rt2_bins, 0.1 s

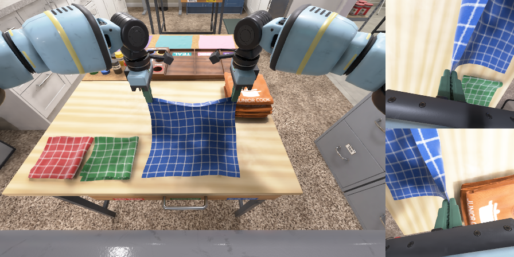R 612 -145 908, 0 0 -100, 100 0 0, 2. L 611 152 905, 0 0 -100, -100 0 0, 2. Base. Head 0 53. Camera 200 0 1271, 60 0 -80, 0 -100 0

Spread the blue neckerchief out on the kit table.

0 125 128 127 128 127 128 255 124 128 127 128 127 128 243 128 128 128 128 128
